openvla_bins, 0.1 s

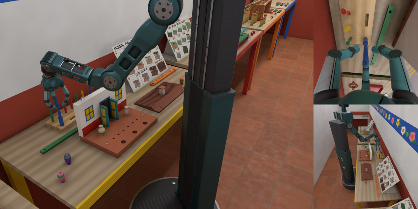R -466 -6 1203, 1 85 52, 58 42 -69, 36, tips 0 -27 153, 23 13 153, -22 13 153. Base. Camera 774, 0 -85 -53

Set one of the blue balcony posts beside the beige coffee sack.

128 134 132 128 128 128 62 128 128 128 128 128 128 128 128 128 128 128 128
